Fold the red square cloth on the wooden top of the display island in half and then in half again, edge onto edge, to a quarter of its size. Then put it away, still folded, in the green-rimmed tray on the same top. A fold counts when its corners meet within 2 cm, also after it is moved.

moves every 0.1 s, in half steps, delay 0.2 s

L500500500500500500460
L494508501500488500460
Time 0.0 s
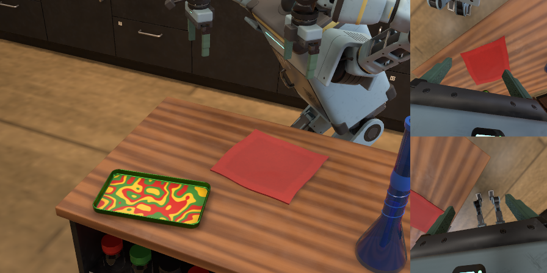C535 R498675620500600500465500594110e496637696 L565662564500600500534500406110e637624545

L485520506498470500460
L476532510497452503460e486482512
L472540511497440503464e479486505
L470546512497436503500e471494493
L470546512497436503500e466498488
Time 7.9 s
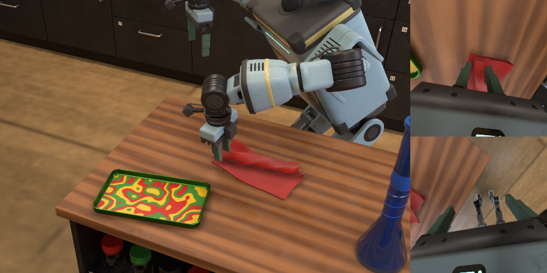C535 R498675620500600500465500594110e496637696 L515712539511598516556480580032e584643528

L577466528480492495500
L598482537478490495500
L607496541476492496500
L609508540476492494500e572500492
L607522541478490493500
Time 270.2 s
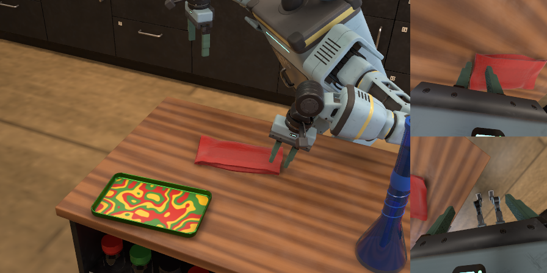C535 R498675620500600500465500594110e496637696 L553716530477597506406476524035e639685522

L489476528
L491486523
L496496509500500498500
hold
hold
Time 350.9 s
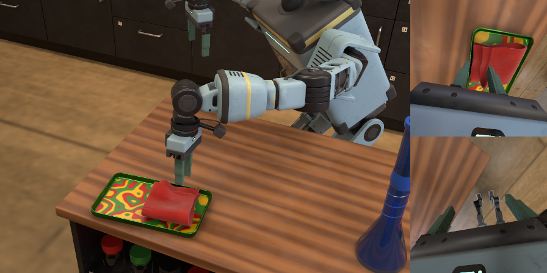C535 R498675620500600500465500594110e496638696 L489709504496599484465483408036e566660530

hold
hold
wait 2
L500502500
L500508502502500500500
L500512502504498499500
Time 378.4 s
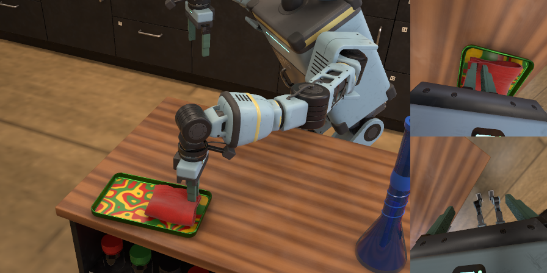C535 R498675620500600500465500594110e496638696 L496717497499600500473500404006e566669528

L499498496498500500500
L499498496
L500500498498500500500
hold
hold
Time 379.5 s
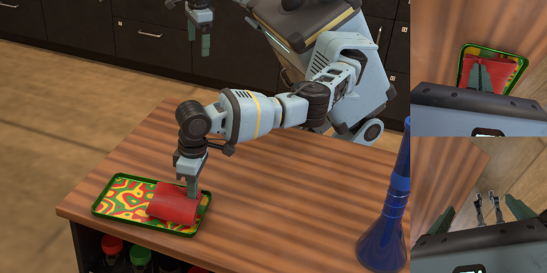C535 R498675620500600500465500594110e496638696 L495715496499600495473495404003e566668528

L502500514485500506500
L502500508491500504500
L500500502496500501500
hold
hold
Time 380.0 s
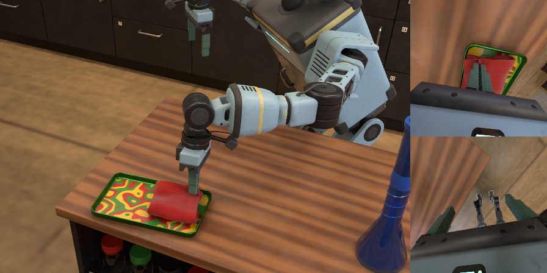C535 R498675620500600500465500594110e496638696 L496714499496599484473483405003e573667524

L500500506
L497498511
L495498514
L493500514
L493500512
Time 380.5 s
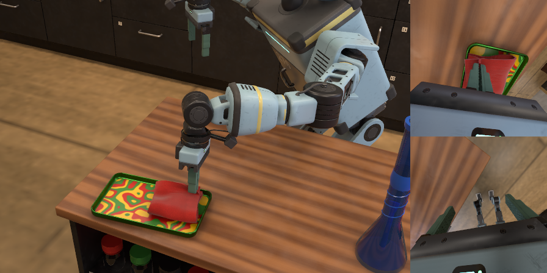C535 R498675620500600500465500594110e496638696 L495714501496599484473483405003e573667525

L493500512
hold
hold
hold
hold
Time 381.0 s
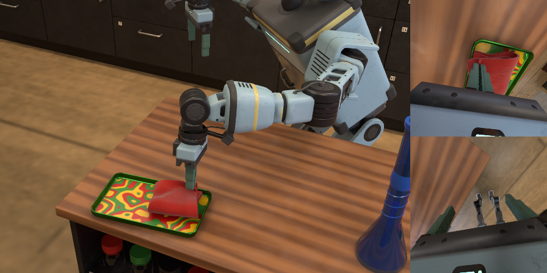C535 R498675620500600500465500594110e496638696 L494714503496599484473483405003e572666525

L501502496
L504502491500500502500
L507502486e507510494
L508502483502500500500
L508502483
L507502486502500500500
L507502486
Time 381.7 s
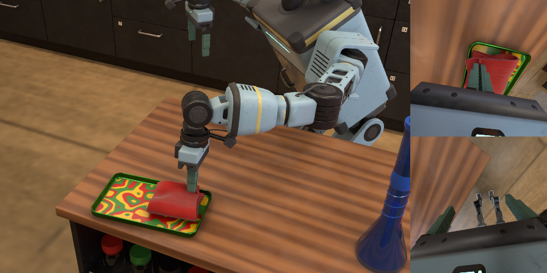C535 R498675620500600500465500594110e496638696 L496714500496599485474485405003e573668524

L507502486502500500500
hold
hold
hold
L500496500
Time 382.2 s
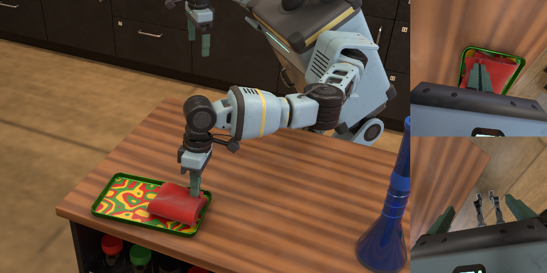C535 R498675620500600500465500594110e496638696 L497715497496599487473486405003e573668524

L502492500
L500488500
L500484498
L498480499
L498480499
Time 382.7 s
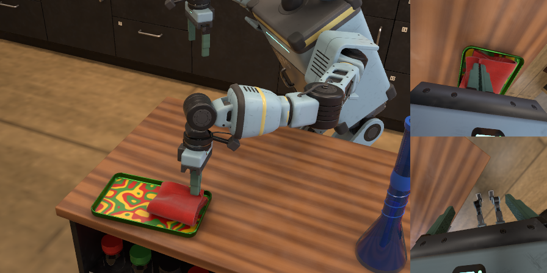C535 R498675620500600500465500594110e496638696 L497713497496599487473486405003e573667524

hold
hold
hold
hold
L500506502
L500514502500498498500
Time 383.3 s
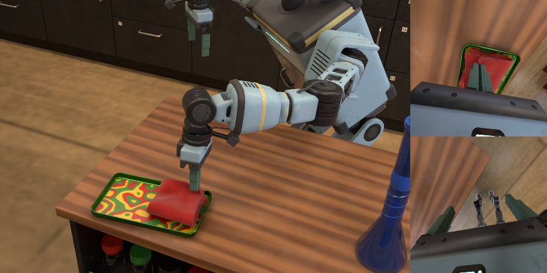C535 R498675620500600500465500594110e496638696 L497710497496599487473486405003e572666525

L499518502
L497518503
L500514502
L502508501
L506502499
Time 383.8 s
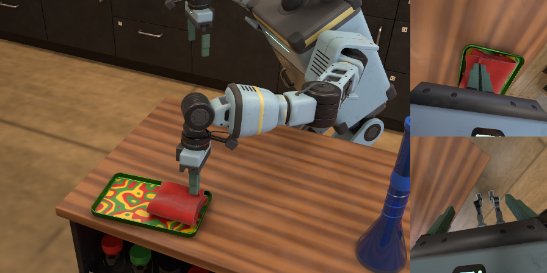C535 R498675620500600500465500594110e496638696 L497714497497599486474486404003e572667525

L510502498
L512500497
L512500497
L512500497
L512500497
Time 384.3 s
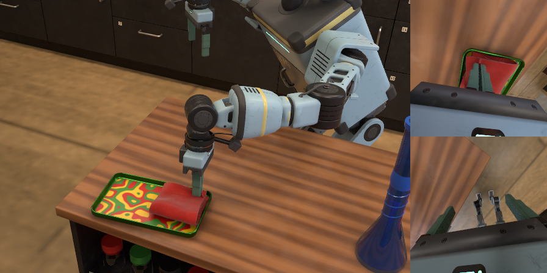C535 R498675620500600500465500594110e496638696 L499714497497599486474486404003e574667524

hold
hold
hold
L501502496500502500500
L502502493
L504500491
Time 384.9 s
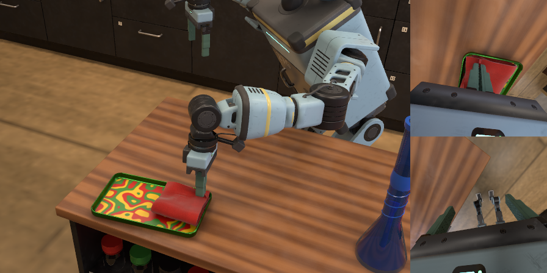C535 R498675620500600500465500594110e496638696 L500714497497599486474486404003e576667523

L504500491
L504500491
L504500493e508508498
hold
hold
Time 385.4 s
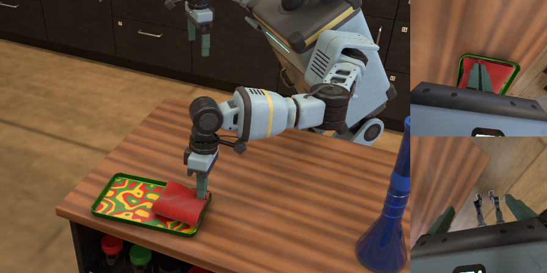C535 R498675620500600500465500594110e496638696 L501714495497599487473486405003e577667523

hold
L499496502
L499490502
L499484504499500502500
L498482507
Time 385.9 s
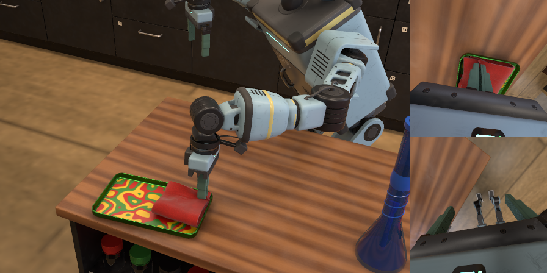C535 R498675620500600500465500594110e496638696 L502714494497599486473486405003e577668523

L498486509496500501500
L497492511494500501500
L497496513494500501500
L497500513494500501500
hold
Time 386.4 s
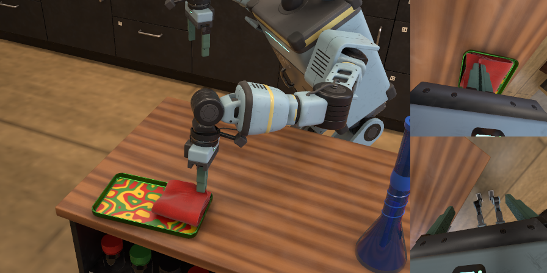C535 R498675620500600500465500594110e496638696 L501710497495598483473482405003e578666522

L499500502498500500500
hold
hold
L500508500
L500514500
L500516500
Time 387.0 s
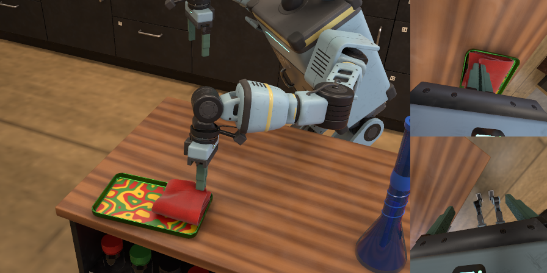C535 R498675620500600500465500594110e496638696 L501710498495598481473480406003e579666522

L500514500
L502512500
L502508500
hold
hold
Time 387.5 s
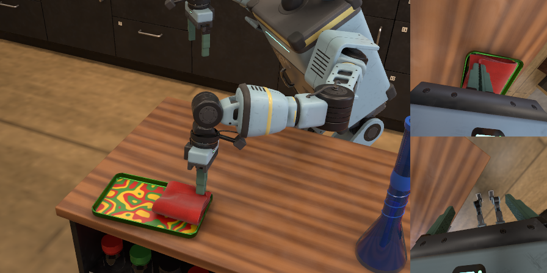C535 R498675620500600500465500594110e496638696 L501714498495598481473480406003e579667522

hold
L501502504500500498510
L501502506500500498511
L501498506
L503496505500500500506
L503492505
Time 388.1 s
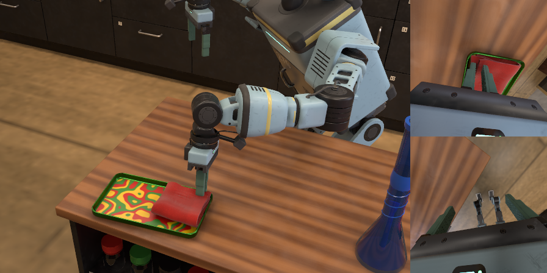C535 R498675620500600500465500594110e496638696 L501715499496598481473480406014e579667522

L501490504502500500504
L499484502
L495476503502500500500
L488470503504500499500
L484470502506500499500e476492512
